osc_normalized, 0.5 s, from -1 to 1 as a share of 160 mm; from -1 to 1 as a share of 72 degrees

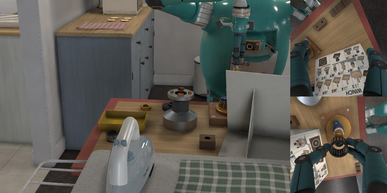R 408 -149 235, 0 0 -100, -93 36 0, 34, tips 0 -27 145, 12 23 146, -12 24 146. L 479 151 303, 0 0 -100, 75 67 0, 126, tips 0 75 145, 12 -74 147, -12 -74 147. Camera 1777 -532 610, -93 4 -35, 4 100 0

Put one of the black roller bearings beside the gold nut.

[-0.004, -0.001, 0.068, 0.000, 0.000, 0.000, 0.70, 0.000, 0.000, 0.000, 0.000, 0.000, 0.000, 0.000, 0.000, 0.000, 0.000, 0.000, 0.000, 0.000, 0.000, 0.000, -1.00, 0.000, 0.000, 0.000, 0.000, 0.000, 0.000, 0.000, 0.000, 0.000]
